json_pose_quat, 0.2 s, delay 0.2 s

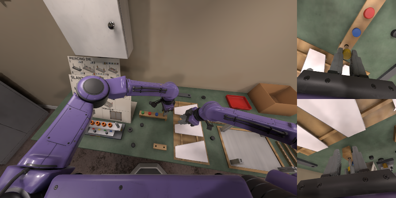R 412 -210 94, 22 42 -88, -88 47 0, 30. L 470 -108 98, 0 0 -100, 98 21 0, 20. Base. Head 0 52. Camera 125 0 675, 62 0 -79, 0 -100 0
{"right": {"position": [0.412, -0.210, 0.094], "rotation": [0.210, -0.499, 0.831, 0.128], "gripper": 0.030}, "left": {"position": [0.470, -0.108, 0.098], "rotation": [0.001, 0.627, 0.779, -0.001], "gripper": 0.020}, "base": [0.000, 0.000, 0.000], "head": [0.001, 0.906]}

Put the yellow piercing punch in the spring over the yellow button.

{"right": {"position": [0.413, -0.210, 0.094]}, "left": {"position": [0.470, -0.108, 0.108], "rotation": [0.000, 0.628, 0.779, -0.001], "gripper": 0.000}}
